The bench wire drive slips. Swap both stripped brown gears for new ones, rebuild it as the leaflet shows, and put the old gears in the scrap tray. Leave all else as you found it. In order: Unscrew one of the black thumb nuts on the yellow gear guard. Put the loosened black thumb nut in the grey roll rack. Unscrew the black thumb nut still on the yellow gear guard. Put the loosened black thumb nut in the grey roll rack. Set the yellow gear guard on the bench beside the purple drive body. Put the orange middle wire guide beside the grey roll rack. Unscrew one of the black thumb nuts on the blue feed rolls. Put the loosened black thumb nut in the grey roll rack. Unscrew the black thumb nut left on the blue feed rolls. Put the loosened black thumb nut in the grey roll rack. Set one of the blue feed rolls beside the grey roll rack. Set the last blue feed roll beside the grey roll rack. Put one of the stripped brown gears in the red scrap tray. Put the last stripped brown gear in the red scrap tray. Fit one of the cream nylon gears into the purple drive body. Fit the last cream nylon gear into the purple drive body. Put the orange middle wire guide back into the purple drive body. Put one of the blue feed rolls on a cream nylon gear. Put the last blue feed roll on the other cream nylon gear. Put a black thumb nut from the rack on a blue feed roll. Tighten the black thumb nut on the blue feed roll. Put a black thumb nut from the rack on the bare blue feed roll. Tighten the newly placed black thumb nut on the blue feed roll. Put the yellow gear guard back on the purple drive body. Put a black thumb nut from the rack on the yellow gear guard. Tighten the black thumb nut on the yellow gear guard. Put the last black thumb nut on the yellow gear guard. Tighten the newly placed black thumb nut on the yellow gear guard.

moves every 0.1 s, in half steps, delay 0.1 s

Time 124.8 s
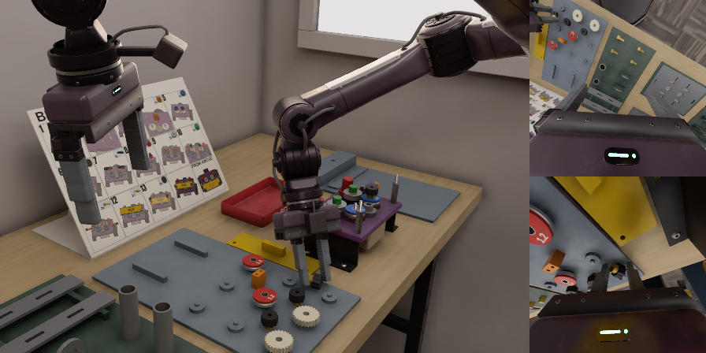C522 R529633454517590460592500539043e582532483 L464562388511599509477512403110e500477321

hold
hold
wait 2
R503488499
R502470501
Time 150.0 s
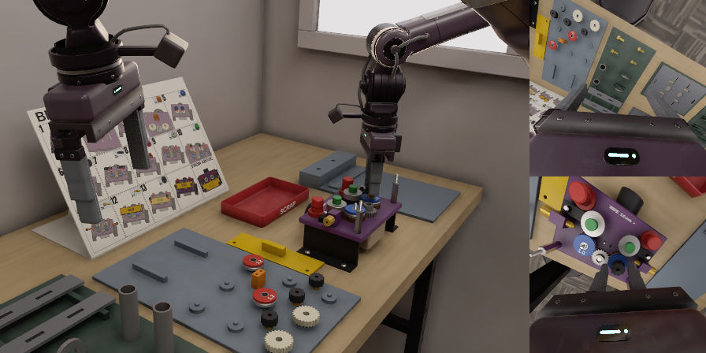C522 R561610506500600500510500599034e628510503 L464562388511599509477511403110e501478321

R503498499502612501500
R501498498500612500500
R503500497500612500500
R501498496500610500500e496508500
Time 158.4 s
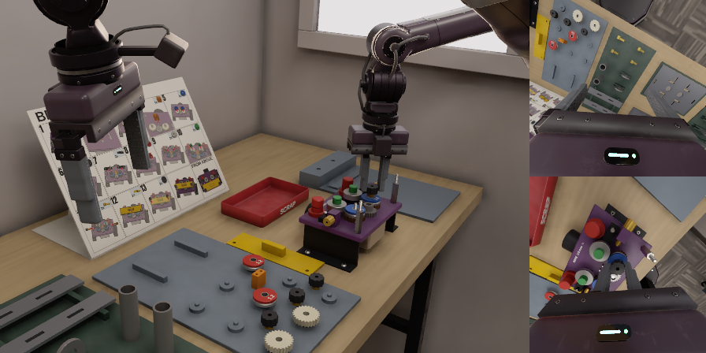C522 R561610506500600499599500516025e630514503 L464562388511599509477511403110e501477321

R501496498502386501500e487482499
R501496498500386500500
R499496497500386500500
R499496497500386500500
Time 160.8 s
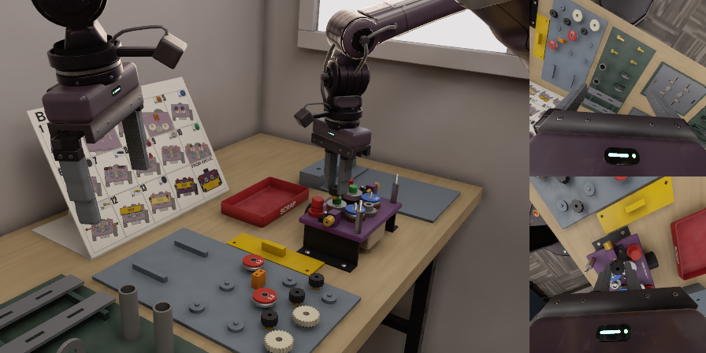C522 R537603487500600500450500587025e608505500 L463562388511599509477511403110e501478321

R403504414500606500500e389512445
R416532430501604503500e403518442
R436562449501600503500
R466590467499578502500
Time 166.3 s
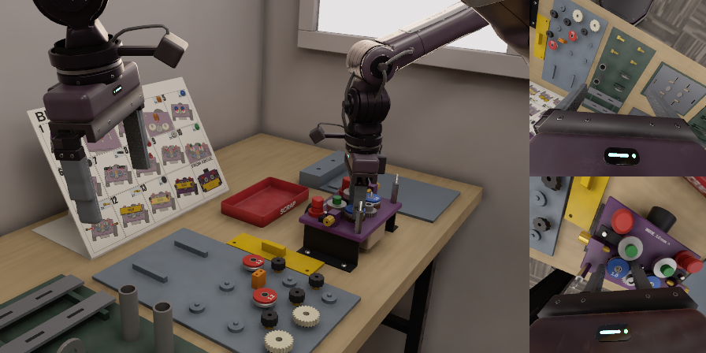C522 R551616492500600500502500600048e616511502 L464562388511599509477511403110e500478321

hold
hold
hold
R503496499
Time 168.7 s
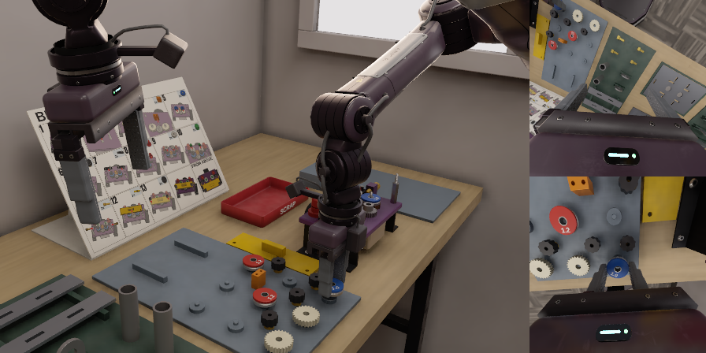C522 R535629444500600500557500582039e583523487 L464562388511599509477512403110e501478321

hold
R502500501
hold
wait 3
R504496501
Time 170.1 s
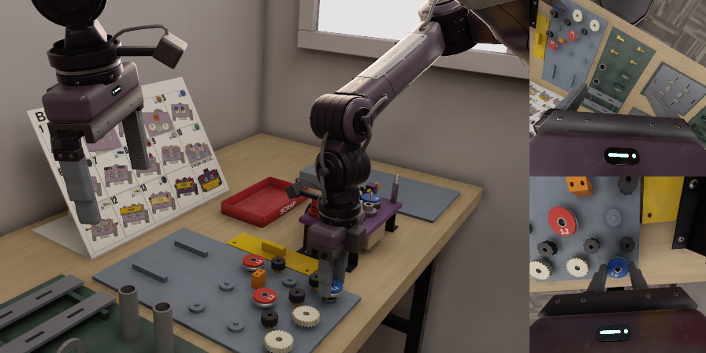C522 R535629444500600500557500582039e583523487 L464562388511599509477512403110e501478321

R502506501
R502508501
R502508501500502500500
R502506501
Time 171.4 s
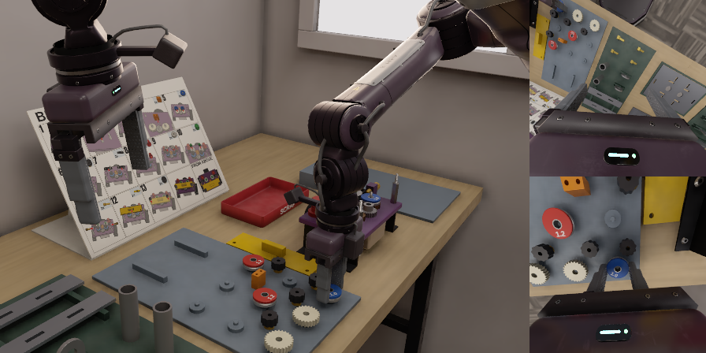C522 R534632445500600500558500582039e583525486 L464562388511599509477512403110e501478321

hold
hold
R504490500
R505474498
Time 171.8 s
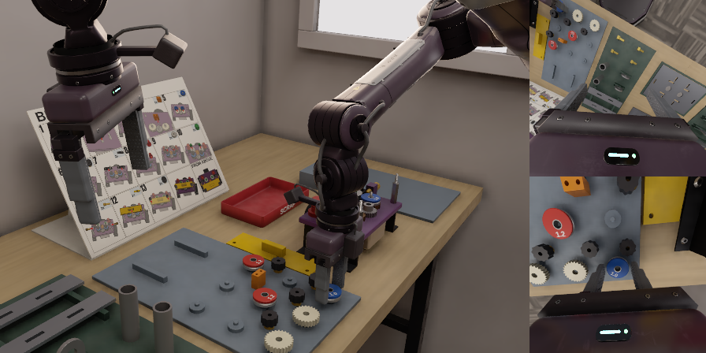C522 R534632445500600500558500582047e583525486 L464562388511599509477512403110e501478321

R504450500
R506426507500502500500
R511412522500508500500
R521410545500514500500
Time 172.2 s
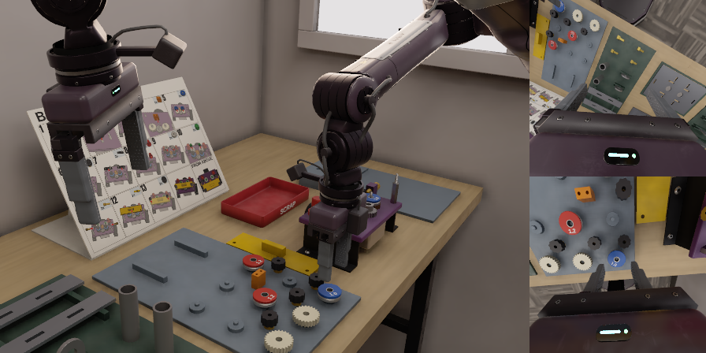C522 R535619446500600500559500581047e585519489 L463562388511599509477512403110e501478321

R533420569500520500500e561446537 Le498498510
R544438589500526500500e574440536
R549458599500532500500e582460533
R549476608501534498500e585486530
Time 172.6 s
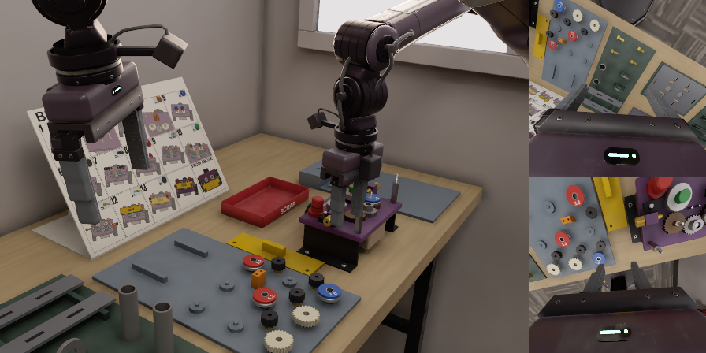C522 R542603462499600500572500569047e599507497 L464562388511599509477512403110e501477321

R548488612499534497500e581498524
R546496611500534500500e575504517
R549504608500530500500e567504510
R550512606500526500500
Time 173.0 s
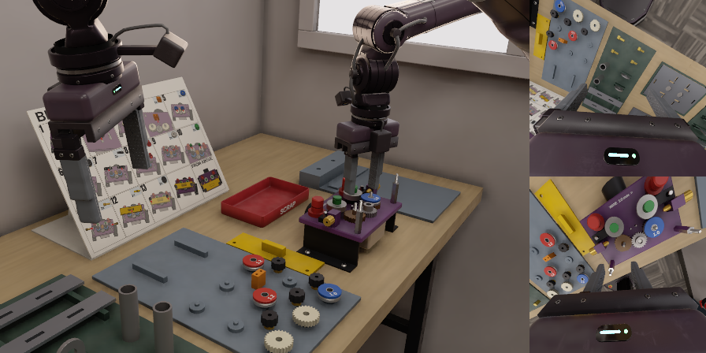C522 R554601490500600499589500546047e622506503 L464562388511599509477511403110e501478321

R544516591502518501500
R533524567503512499500
R520532540501508498500
R510534517
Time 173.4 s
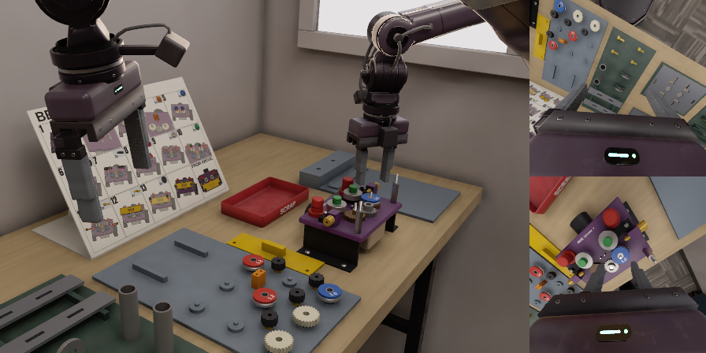C522 R561606505500600500593500536047e629508503 L464562388511599509477511403110e501478321

R503526503
R501516496
R501508498
R501504498
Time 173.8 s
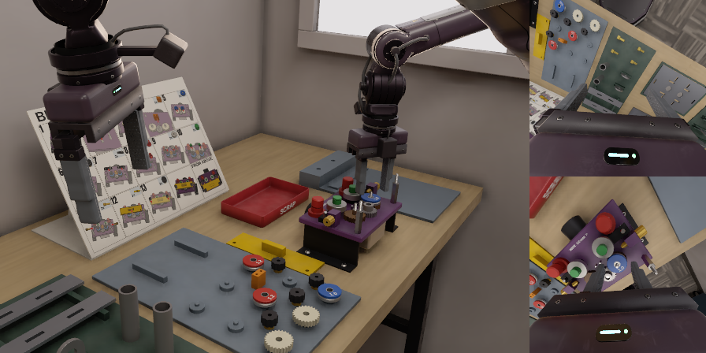C522 R562611507501600500593500536047e629510503 L464562388511599509477511403110e501478321

R501502498
hold
hold
R503498499
hold
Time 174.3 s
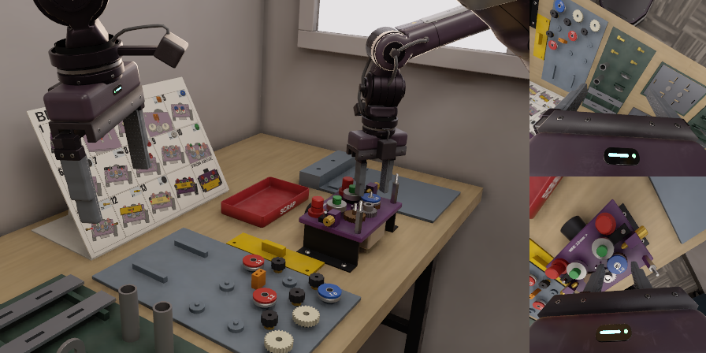C522 R561612507500600500593500536047e628511503 L464562388511599509477511403110e501478321

R503502499
R501510496
R501516496
R501516496
R499512497
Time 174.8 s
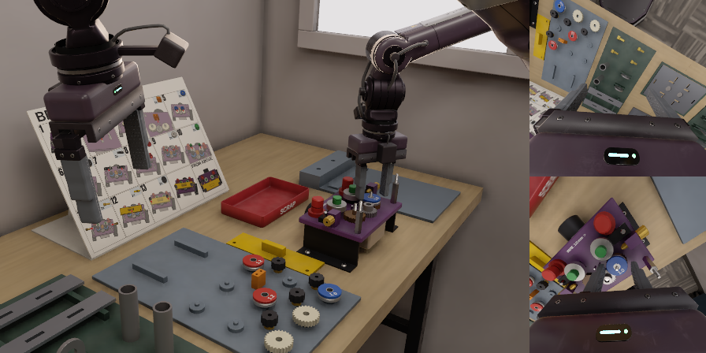C522 R562614507501600500593500536047e628512503 L464562388511599509477511403110e501478321

R501506498
R503502499
hold
hold
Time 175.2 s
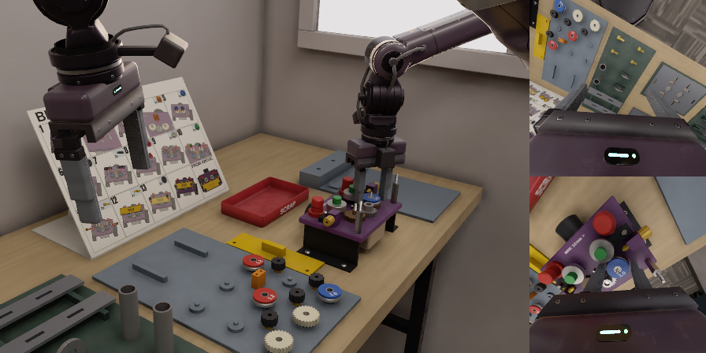C522 R561616506500600500593500536047e627512503 L464562388511599509477511403110e501478321

hold
R501498498
hold
R500498496
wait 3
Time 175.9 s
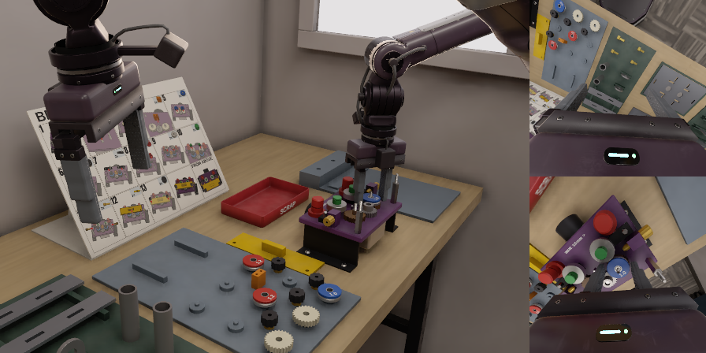C522 R561616506500600500593500536047e627512503 L464562388511599509477511403110e501478321

R503498499502500501486
hold
hold
hold
hold
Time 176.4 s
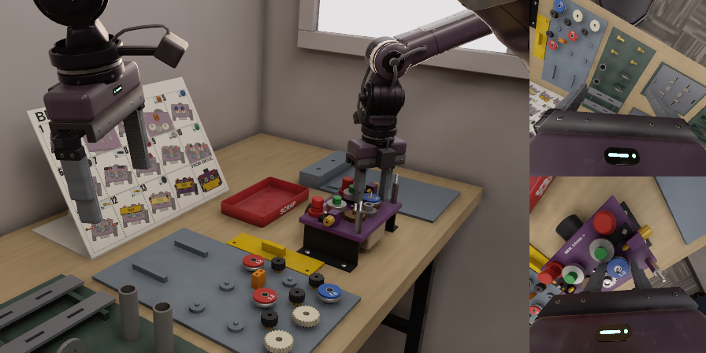C522 R561616506500600501593500536042e627512503 L464562388511599509477511403110e501478321

hold
R501490498
R499474497
R499458497
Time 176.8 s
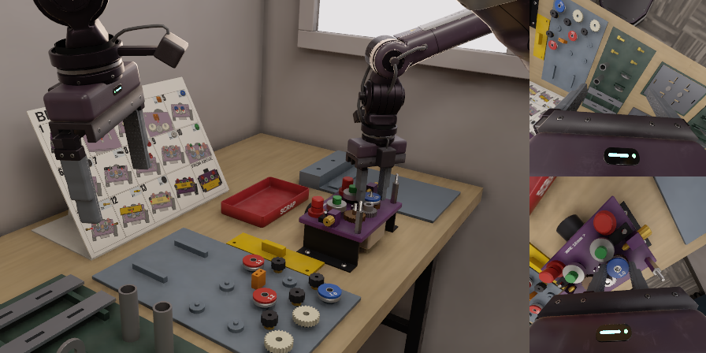C522 R561615506500600501593499536039e627512503 L464562388511599509477511403110e501478321

R499450497
R494450489500498500500
R480458475498494499500
R457468452500490500500
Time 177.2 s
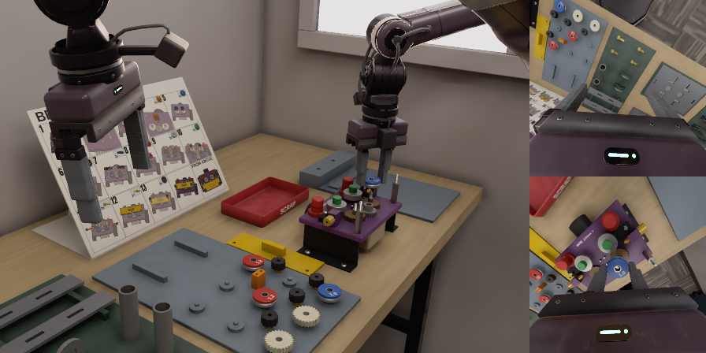C522 R560605505500600500593500537039e629509503 L464562388511599509477511403110e501478321

R433476426500484500500
R419484405500476500500e405484486
R413492394500468500500e389476475
R416500393500464500500e387484466
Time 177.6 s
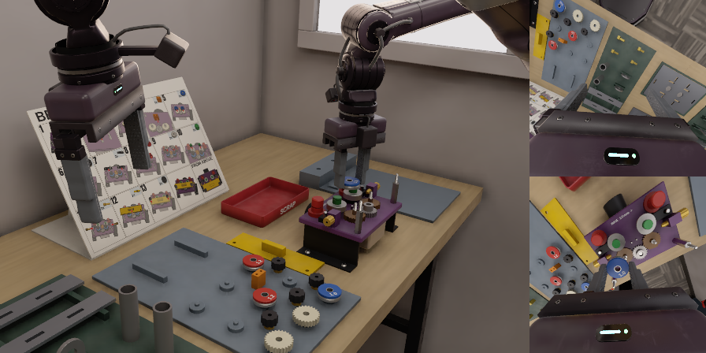C522 R544601488500600500586500551039e615506502 L464562388511599509477511403110e501478321

R419512396500464500500e392498459
R425532403499466502500e395516450
R429554414499468502500
R444576430499472502500
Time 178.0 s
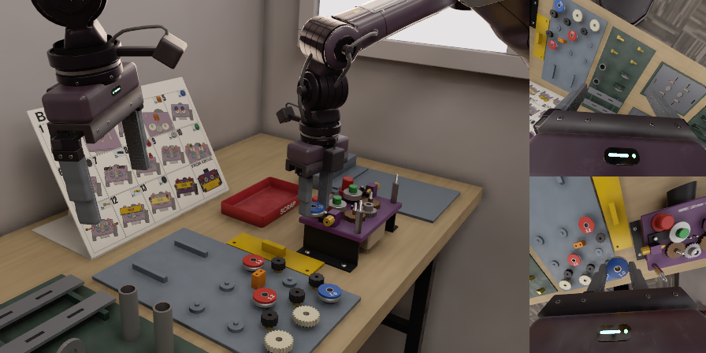C522 R526606465501600500569500572039e591505492 L464562388511599509477512403110e501477321

R458590453499478502500
R478584474499486502500
R495560491501494503500
R506534502501498503500
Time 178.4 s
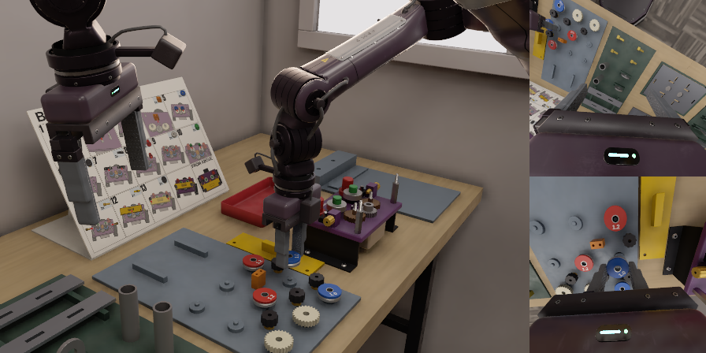C522 R517624455500600500558500582039e577516482 L463562388511599509477512403110e501478321

R506516502
R504508501
R502504501
R502502501
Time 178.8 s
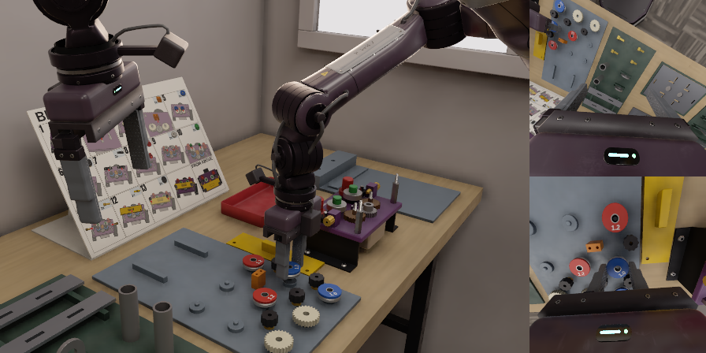C522 R518628456500600500558500582039e576519481 L464562388511599509477512403110e501478321

R504500501
hold
hold
hold
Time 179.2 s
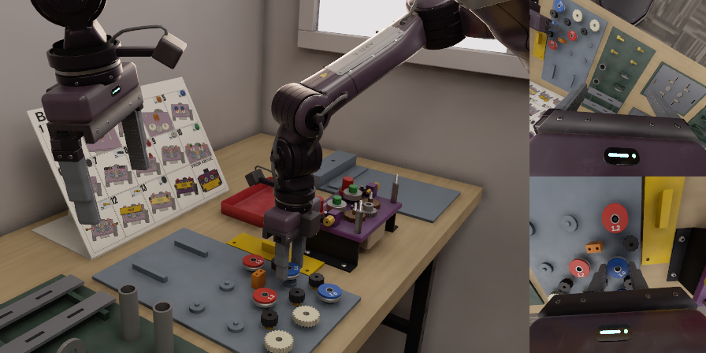C522 R517629456500600500558500582039e576520481 L464562388511599509477512403110e501478321

hold
hold
R504498501
R506498502
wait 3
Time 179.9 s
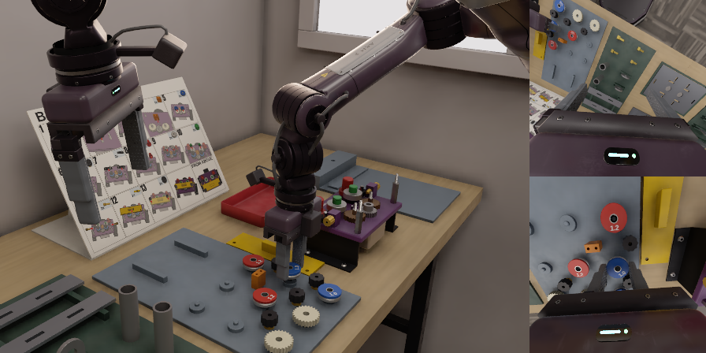C522 R518629456500600500558500582039e576520481 L464562388511599509477512403110e501478321

R504500501
R506504500
R506508500
R504508500
R503508499
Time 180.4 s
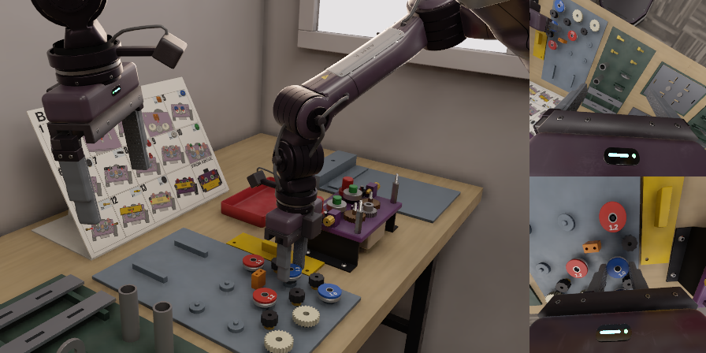C522 R518630456500600500558500582039e576520481 L464562388511599509477512403110e501478321

R503508499
R504506500
hold
hold
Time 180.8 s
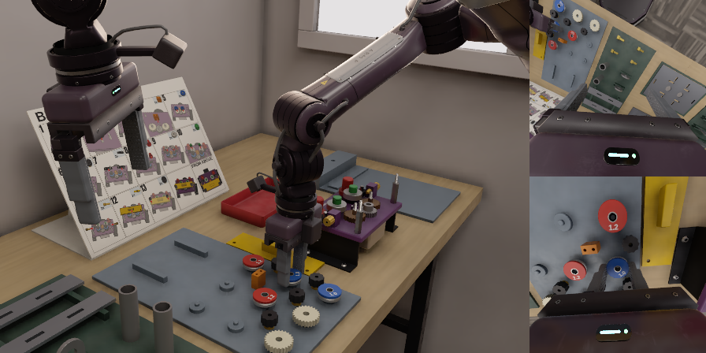C522 R518632456500600500558500582039e576522481 L464562388511599509477512403110e501478321

R502498501
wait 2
R504498500500500500515
R504498500500500500506
hold
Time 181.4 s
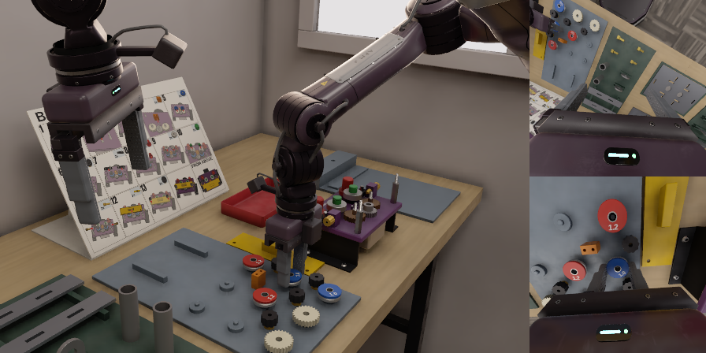C522 R518632456500600500558500582039e576522481 L464562388511599509477512403110e501478321

R502498501
R502490501
R503476499
R504452500500498500500
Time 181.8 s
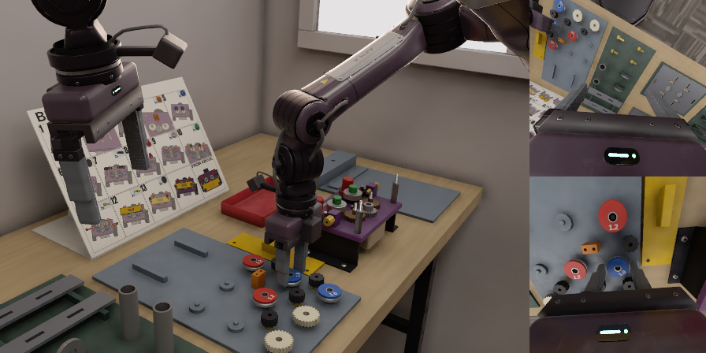C522 R518630456500600500558500582045e576520481 L464562388511599509477512403110e501478321

R507426503500494500500
R516406513500488500500
R532398528500482500500
R548408543500474500500
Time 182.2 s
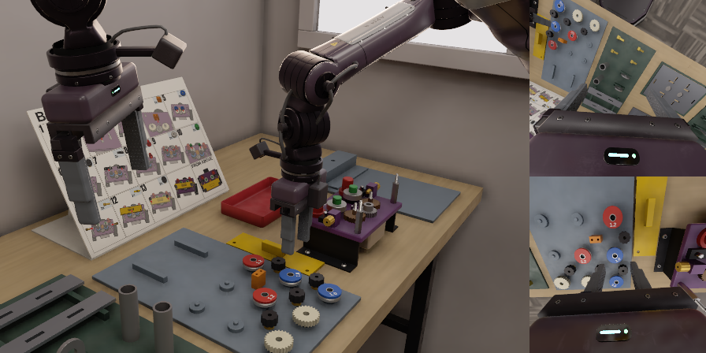C522 R520613458499600500552500586045e580512485 L463562388511599509477512403110e501478321

R564432562501464498500
R572460578499460497500
R577484589498458499500
R578498591500462500500
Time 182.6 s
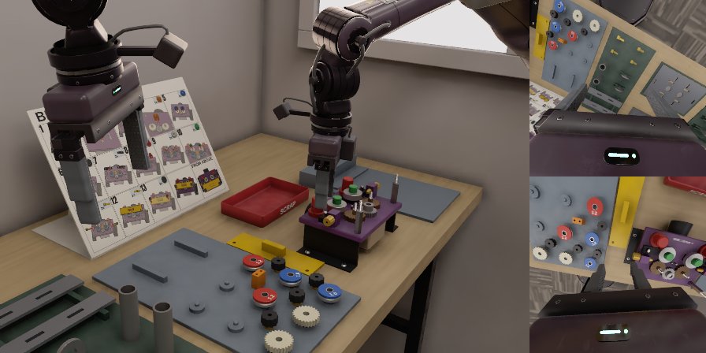C522 R534600473500600500526500596045e596501494 L464562388511599509477512403110e501478321

R577502587500468500500e577492524
R566514567501476498500e558500517
R545532544500484500500e531508508
R525542523500492500500e509514504
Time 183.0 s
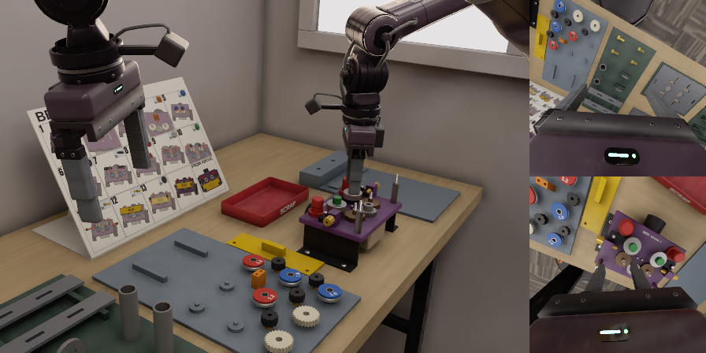C522 R549603490500600500504500600045e614500501 L464562388511599509477511403110e501477321

R509540510e493518501
R502532501e483520500
R501518496
R501508498
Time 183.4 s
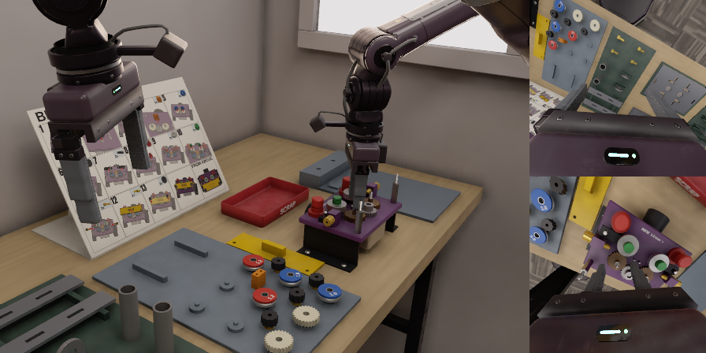C522 R551611492500600500502500600045e615503501 L464562388511599509477511403110e501477321

R503504499
R503502499500498500500
hold
hold
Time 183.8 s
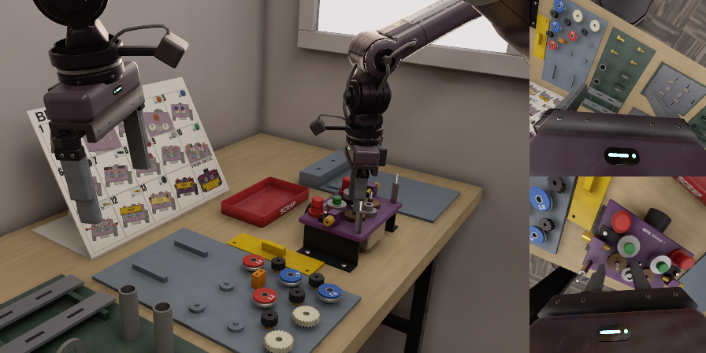C522 R551612492500600500501500600045e615504501 L464562388511599509477511403110e501477321

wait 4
R501498498
hold
hold
hold
R503502497
R503506497
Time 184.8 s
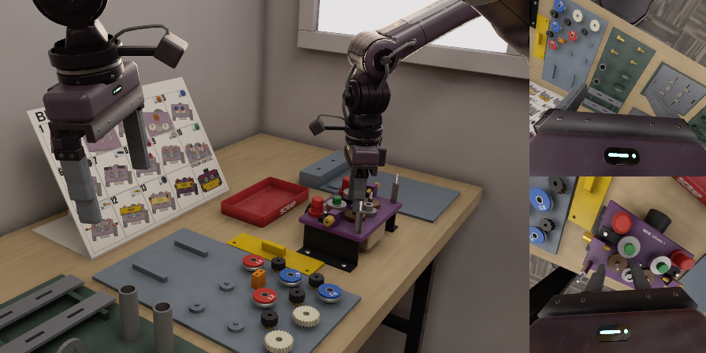C522 R551612492500600500502500600045e614504501 L464562388511599509477511403110e501477321

R503510497
R503510499
R503510499
R503510499
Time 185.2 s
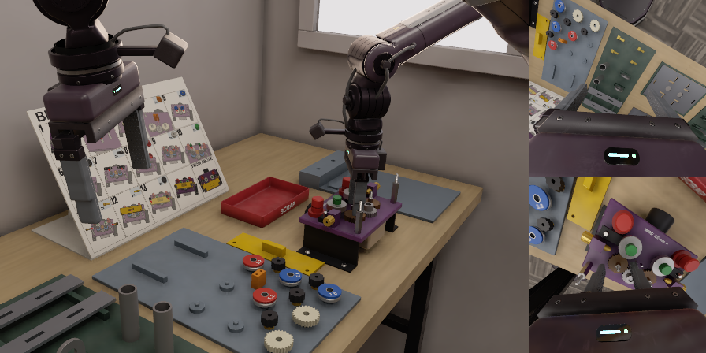C522 R551614492500600500501500600045e614505501 L464562388511599509477511403110e501477321

R503510499e496516500
R501508498e497520501
R502508501e496514500
R503508499e494508500
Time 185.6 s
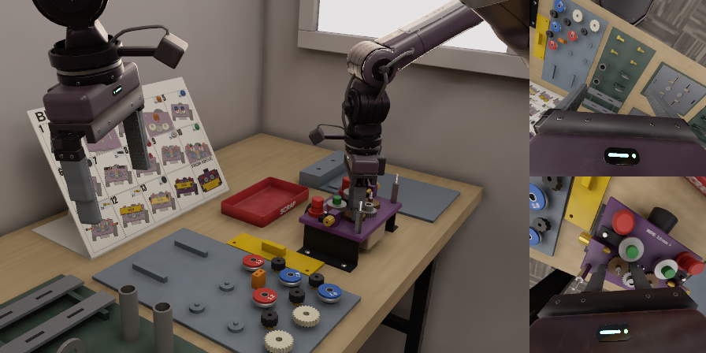C522 R551617492500600500502500600045e614508502 L464562388511599509477511403110e501478321

R503506499e494506500
R503502499
hold
hold
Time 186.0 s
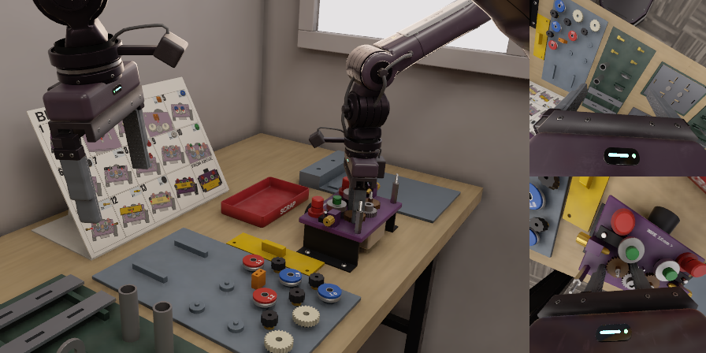C522 R551618492500600500501500600045e614509502 L464562388511599509477511403110e500477321

hold
R503498499500502500488
hold
hold
hold
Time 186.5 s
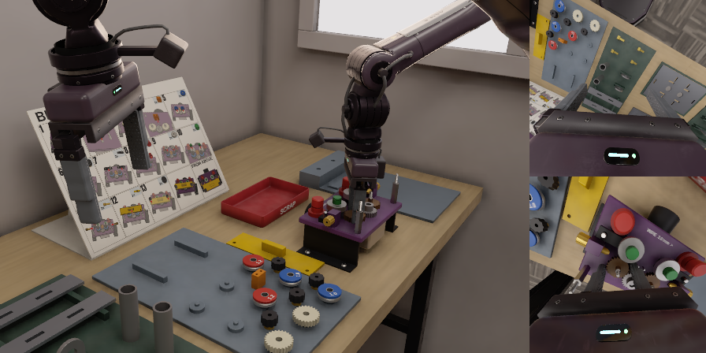C522 R551618492500600500502500600045e614509502 L464562388511599509477511403110e500477321

hold
hold
R503492499
R503478497
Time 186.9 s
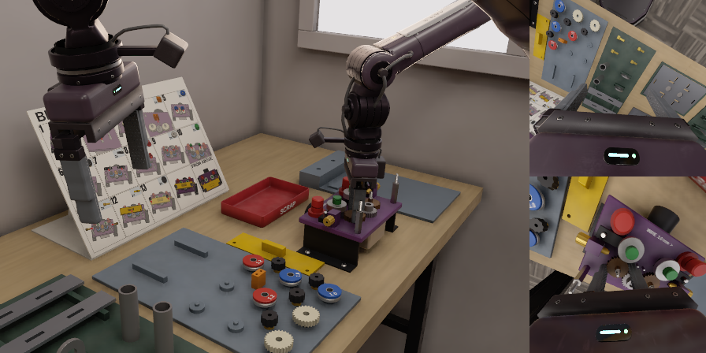C522 R551618492500600500502500600039e614509502 L464562388511599509477511403110e500477321

R501458496
R500438496
R494422500
R482410508502504501500
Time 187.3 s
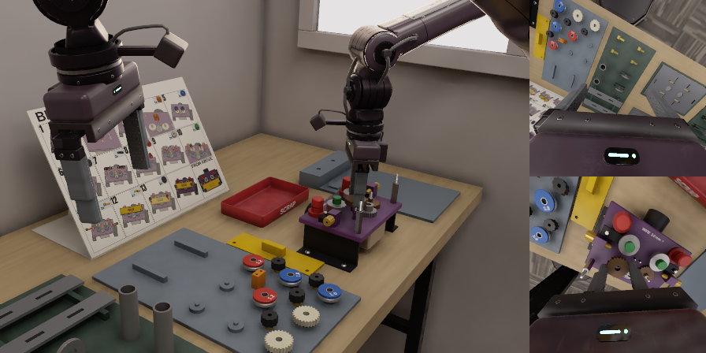C522 R551608492500600500502500600039e617506502 L464562388511599509477511403110e500477321

R466422521503510503500
R450452538504514506500
R432478557505520509500e455488489
R411490572508528512500
